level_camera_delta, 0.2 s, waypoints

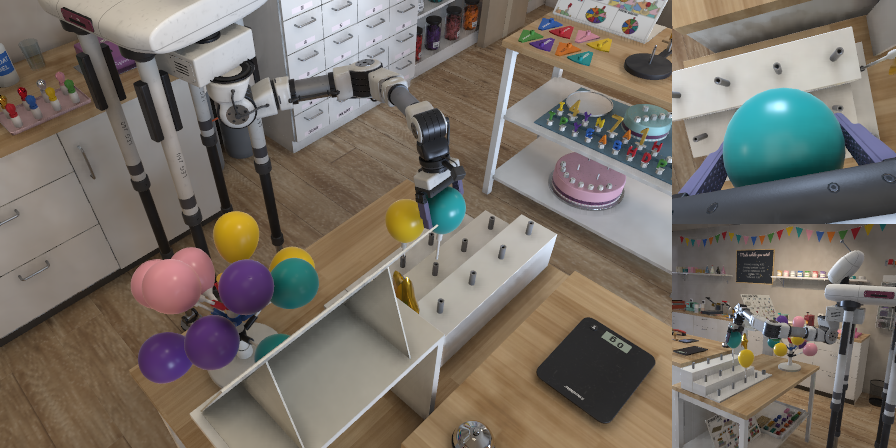R 211 945 997, 19 96 -23, -73 -1 -68, 106. Base. Camera 2004, -3 70 72, 100 5 0

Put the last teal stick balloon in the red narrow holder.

R473472492499496503495 B500500500
